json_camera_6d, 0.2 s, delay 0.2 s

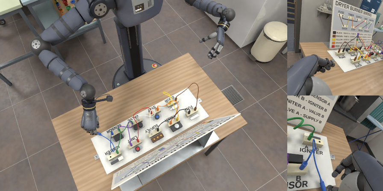R -239 175 1115, 5 53 85, -5 85 -53, 9, tips 15 29 125, 15 64 126, 7 44 74, -10 40 66, -22 39 60. L 352 -271 1240, -74 52 43, -27 -81 53, 96, tips 15 12 123, 21 -106 124, 4 -106 125, -13 -107 122, -28 -104 102. Camera 1131, -4 -46 -89
{"right": {"position": [-0.239, 0.175, 1.115], "rotation": [0.997, 0.017, -0.075, -0.055, 0.847, -0.529], "gripper": 0.009, "thumb": [0.015, 0.029, 0.125], "index": [0.015, 0.064, 0.126], "middle": [0.007, 0.044, 0.074], "ring": [-0.010, 0.040, 0.066], "little": [-0.022, 0.039, 0.060]}, "left": {"position": [0.352, -0.271, 1.240], "rotation": [-0.622, -0.274, -0.734, -0.267, -0.807, 0.527], "gripper": 0.096, "thumb": [0.015, 0.012, 0.123], "index": [0.021, -0.106, 0.124], "middle": [0.004, -0.106, 0.125], "ring": [-0.013, -0.107, 0.122], "little": [-0.028, -0.104, 0.102]}}

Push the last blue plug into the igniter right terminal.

{"right": {"position": [-0.240, 0.184, 1.122], "rotation": [0.986, 0.055, 0.158, 0.033, 0.862, -0.506], "gripper": 0.009, "thumb": [0.015, 0.029, 0.125], "index": [0.015, 0.064, 0.126], "middle": [0.007, 0.044, 0.074], "ring": [-0.010, 0.040, 0.065], "little": [-0.021, 0.039, 0.060]}, "left": {"position": [0.352, -0.271, 1.240], "rotation": [-0.622, -0.275, -0.733, -0.267, -0.806, 0.529], "gripper": 0.096, "thumb": [0.015, 0.012, 0.123], "index": [0.021, -0.106, 0.124], "middle": [0.004, -0.106, 0.125], "ring": [-0.013, -0.107, 0.122], "little": [-0.028, -0.104, 0.102]}}
